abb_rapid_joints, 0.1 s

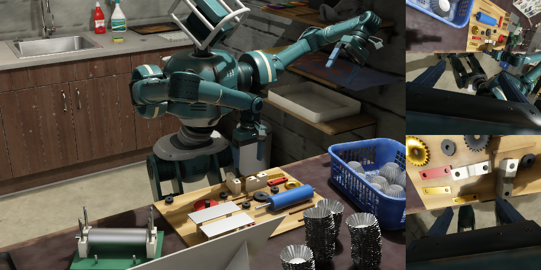R joints 111 -1 -107 115 -77 67 102, 269 59 86, 0 -1 -100, 12 -99 1, 89. L joints 54 113 -29 100 148 -104 12, 264 420 345, 10 -61 -79, -2 -79 61, 110. Torso joints 380. Base. Camera 1522 -715 851, -82 39 -42, 43 90 0
T_ROB_R: MoveAbsJ [110.6,-0.5,-107.0,114.6,-77.0,67.3,102.2], vmax, fine, tool0;
T_ROB_R: g_MoveTo 89.2;
T_ROB_L: MoveAbsJ [53.8,112.6,-29.1,99.7,148.0,-103.8,11.8], vmax, fine, tool0;
T_ROB_L: g_MoveTo 110.0;
Set_torso [380.3];
Set_base [0.0,0.0,0.0];

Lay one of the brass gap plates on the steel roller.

T_ROB_R: MoveAbsJ [109.8,-4.9,-106.5,111.7,-77.3,66.5,106.1], vmax, fine, tool0;
T_ROB_L: MoveAbsJ [53.8,112.6,-29.0,99.7,148.1,-103.8,11.9], vmax, fine, tool0;
Set_base [0.1,0.0,0.0];
